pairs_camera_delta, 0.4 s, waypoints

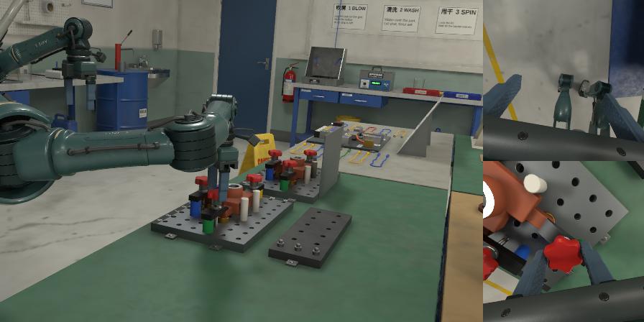R -59 78 1184, -6 97 24, 47 24 -85, 47. L -470 -168 1416, -7 97 24, 73 21 -65, 110. Base. Camera 467, 7 -97 -24

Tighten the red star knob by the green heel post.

R: position x=+0 y=+1 z=+0 rotation rx=-3.3 ry=+48.3 rz=+11.9 grip=-10 | L: position x=+0 y=+1 z=+0 | base forward=+0 left=+0 turn_left=+0.0
